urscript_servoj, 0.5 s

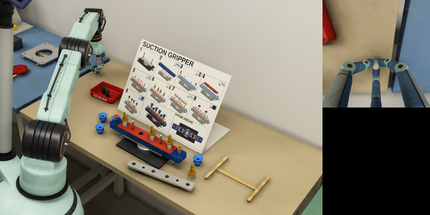R joints -49 59 33 -8 81 -26, 433 523 880, -1 0 -100, 24 97 0, 11, tips 0 -15 146, 11 7 146, -11 6 146. Torso joints 191. Base. Camera -428 -1112 1966, 49 65 -58, 81 -59 2
servoj([-0.8638, 1.0370, 0.5790, -0.1371, 1.4142, -0.4487])
rq_move(236)
set_thumb([0.000, -0.015, 0.146])
set_index([0.011, 0.007, 0.146])
set_middle([-0.011, 0.006, 0.146])
set_torso([0.191])
set_base([0.000, 0.000, 0.0000])

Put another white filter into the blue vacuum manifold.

servoj([-0.8433, 0.7942, 0.8745, -0.1363, 1.3590, -0.4618])
rq_move(255)
set_thumb([0.000, -0.007, 0.142])
set_index([0.001, 0.000, 0.139])
set_middle([-0.002, 0.001, 0.140])
set_base([0.000, 0.000, -0.0001])
